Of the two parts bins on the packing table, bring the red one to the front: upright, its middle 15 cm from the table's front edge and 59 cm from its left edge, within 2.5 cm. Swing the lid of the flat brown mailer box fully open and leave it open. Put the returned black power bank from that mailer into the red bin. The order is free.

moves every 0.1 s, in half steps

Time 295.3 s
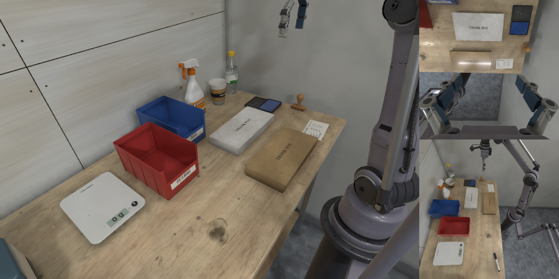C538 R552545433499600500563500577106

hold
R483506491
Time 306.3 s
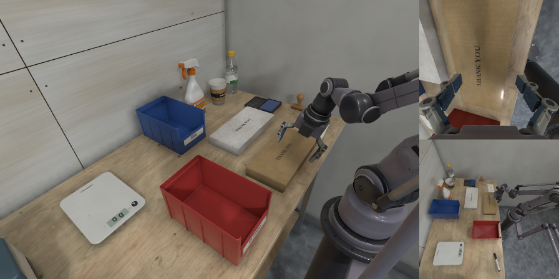C538 R554624389479596516574526439106

hold
hold
hold
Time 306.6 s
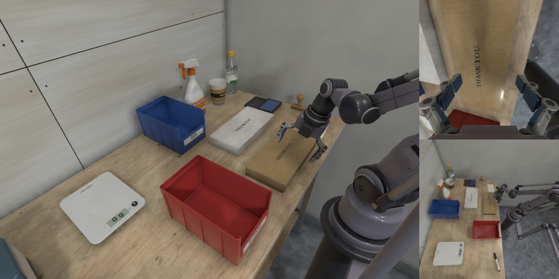C538 R555624390480597516574526439106

R497520508504500502500
R495542514506498505500
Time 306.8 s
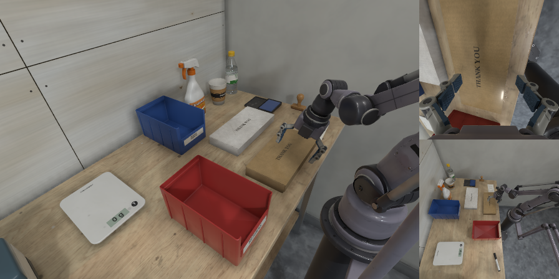C538 R554626390479596518574527439106

R495548512507498509500
R498542504509498511500
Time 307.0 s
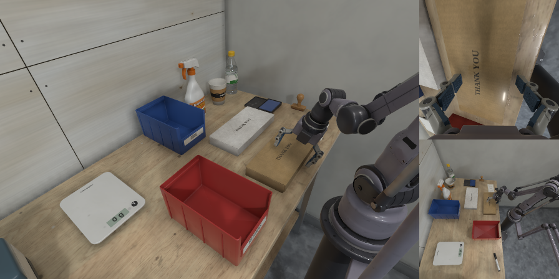C538 R554632392476595520574532440106

R500524500507500507500
hold
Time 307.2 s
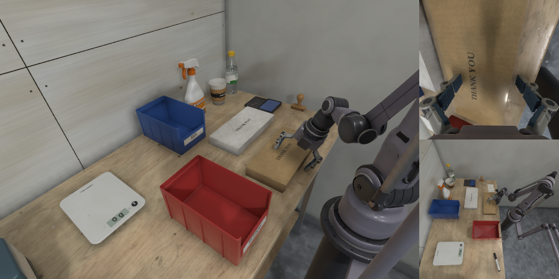C538 R554635392472593523573536442106

hold
R500502500500500500464
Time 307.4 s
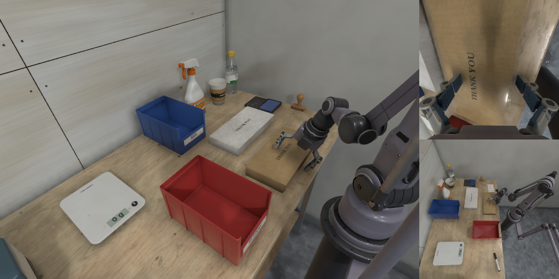C538 R554635392473593523573536441106

hold
R498500500
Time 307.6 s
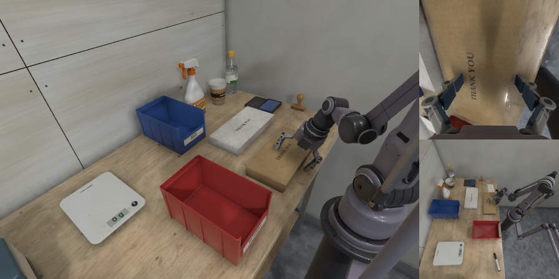C538 R554634392472593523573536442098

hold
R502512498
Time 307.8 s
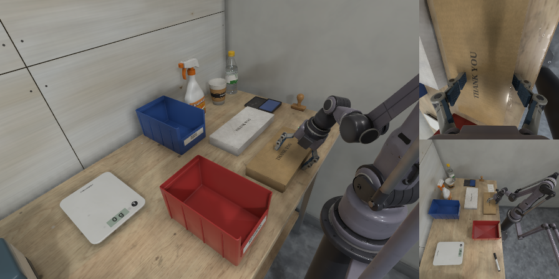C538 R554633392471593524572538442092

hold
R502510498495500494500
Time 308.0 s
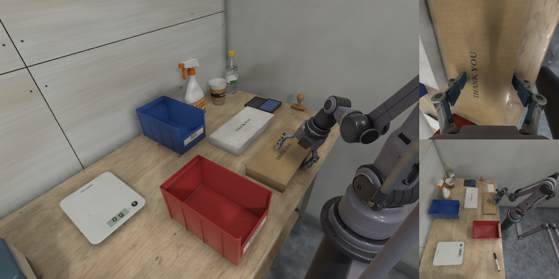C538 R554633392471593524572538442092

R502500498487500485500
R502488498477500472500
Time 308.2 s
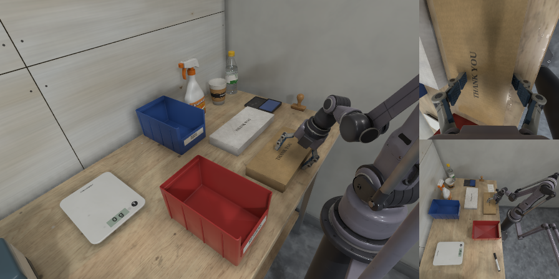C538 R554633392473594522573535441091

R502480498471500464500
R502476498471500462500
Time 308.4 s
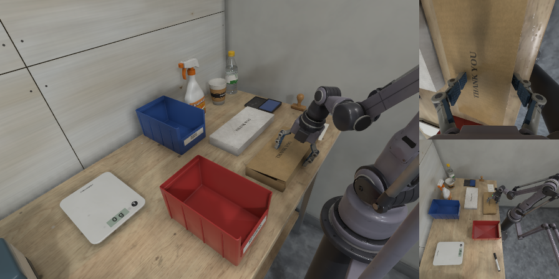C538 R554630392482597514576522438091

R500476500471500462500
R498478502473500464500
